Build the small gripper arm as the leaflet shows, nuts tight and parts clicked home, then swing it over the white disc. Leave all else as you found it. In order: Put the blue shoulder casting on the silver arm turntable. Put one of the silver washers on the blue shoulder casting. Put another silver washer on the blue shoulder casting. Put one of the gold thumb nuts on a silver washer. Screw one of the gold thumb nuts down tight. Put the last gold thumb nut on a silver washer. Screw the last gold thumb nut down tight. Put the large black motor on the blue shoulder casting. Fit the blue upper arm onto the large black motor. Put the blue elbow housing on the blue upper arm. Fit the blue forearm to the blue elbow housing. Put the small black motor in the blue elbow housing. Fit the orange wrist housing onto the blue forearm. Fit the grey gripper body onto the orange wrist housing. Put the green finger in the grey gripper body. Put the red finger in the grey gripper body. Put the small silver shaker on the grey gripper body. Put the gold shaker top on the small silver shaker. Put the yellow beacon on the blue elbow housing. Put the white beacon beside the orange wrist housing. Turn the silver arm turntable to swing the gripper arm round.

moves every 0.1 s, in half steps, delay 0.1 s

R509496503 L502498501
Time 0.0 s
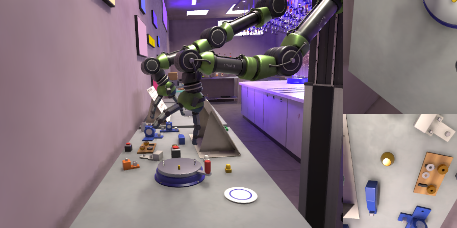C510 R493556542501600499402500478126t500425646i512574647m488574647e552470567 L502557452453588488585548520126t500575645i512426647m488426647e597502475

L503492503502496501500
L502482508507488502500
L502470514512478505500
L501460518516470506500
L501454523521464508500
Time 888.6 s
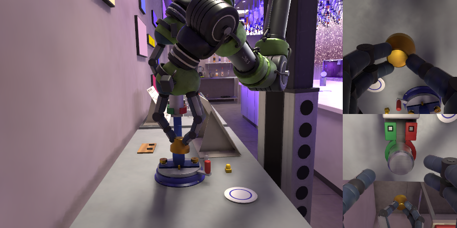C510 R501509416501600505600499508056t500463646i512535647m488536647e542477496 L501538377501600501407500537014t500515645i512483646m488487646e568511435

hold
hold
R501498504
hold
Lt500478491i500527485
R499498504 L499498504 B499501500
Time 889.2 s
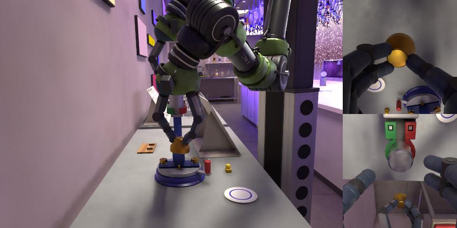C510 R501508416501600505600499508056t500463646i512535647m488536647e542477496 L501538377501600501407500537014t500515645i512483646m488487646e568511435

R497498505 L497498505 B498501500
R493498506 L493498506 B497502500
R492498507 L492496507t500476489i500526487m500516492 B496503500
R488498508 L490496507 B494504499
R486498508 L487498506 B493504499
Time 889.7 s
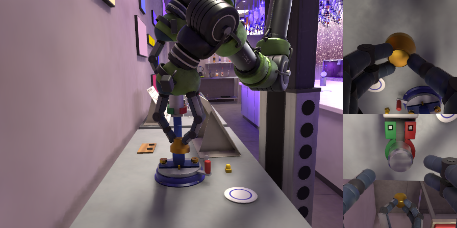C510 R501508416501600505600499508056t500463646i512535647m488536647e543477496 L502538377501600501407500537014t500517646i512484645m488488645e570510434

R484498509 L484498509 B493505499
R481498512500498500500 L480498510 B492506500
R477498513 L476498511 B491506500
R474498512 L474498512 B490506499
R475498514 L473496514 B489507499
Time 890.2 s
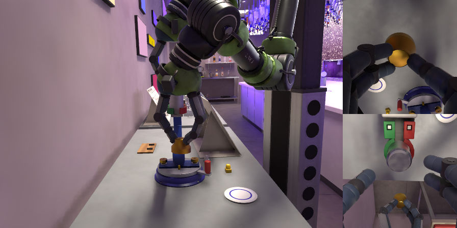C510 R502508416501600505600498508056t500463646i512535647m488536647e545477495 L502539377501600501407500537014t500517646i512484645m488488645e572510432

R471498515 L471496515 B488508499
R469498516 L471496513 B488508499
R469498514 L471498513 B488509499
R467498514 L467498514500498500500 B487509499
R463498515 L465498515 B486509499
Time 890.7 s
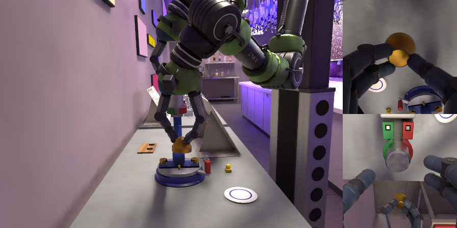C510 R502508416501600505600498508056t500463646i512535647m488536647e550477493 L502538377501600501407500538014t500517646i512484645m488488645e576508429

R463498517 L465498515 B486509499
R464498519 L463496517 B486510499
R463498517 L463498517 B486510499
R463498515 L463498517 B486509499
R463498515500498500500 L463498515 B486509499
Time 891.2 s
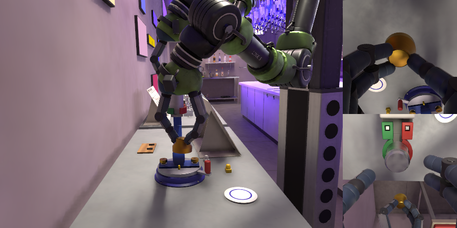C510 R502508416501600505600498507056t500463646i512535647m488536647e554476492 L503538377501600501407501537014t500517646i512484645m488488645e580507426

R463498517 L463496517t500475488i500525487 B486510499
R462498518 L463496515 B486510499
R465498515 L465498517499498502500 B486509499
R465496515 L467498514 B487508499
R467496516 L467498516 B487508499
